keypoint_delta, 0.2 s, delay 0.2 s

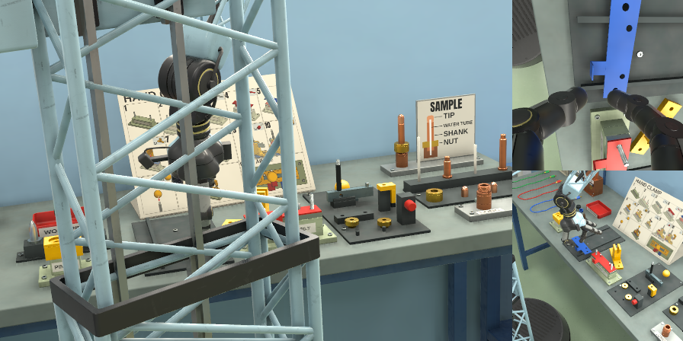R -140 503 1430, -3 98 18, -18 -18 97, 22, tips 0 -24 176, 30 125 157, 0 21 178, -30 121 161. Camera 585, -2 28 96, 100 7 0

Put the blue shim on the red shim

R485514497502500493500500502t500501500i500500500m500500499r500503497
